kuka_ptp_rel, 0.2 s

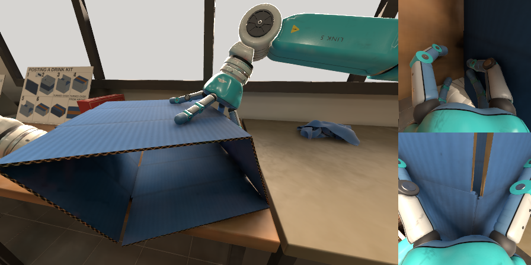R joints 69 32 -56 92 -88 75 8, 446 -2 115, -12 50 -86, -53 -76 -37, 126, tips 0 -105 99, 105 0 99, 0 105 99, -105 0 99. L joints 35 72 -55 119 -79 32 1, 394 188 38, 20 -76 -62, 79 -25 56, 49, tips 0 14 122, 47 0 123, 0 -48 124, -14 0 121. Torso joints 409. Base. Head 0 24. Camera 169 0 235, 91 0 -41, 0 -100 0

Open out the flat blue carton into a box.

R: PTP_REL {A1 -1.30, A2 2.01, A3 1.96, A4 0.63, A5 2.20, A6 -0.23, A7 -1.86}
L: PTP_REL {A1 0.14, A2 0.09, A3 0.07, A4 0.15, A5 0.00, A6 0.06, A7 0.24}
L: GRIP(51.9)
L: SET_ring({ring_x -3.8, ring_y 0.0, ring_z 2.2})
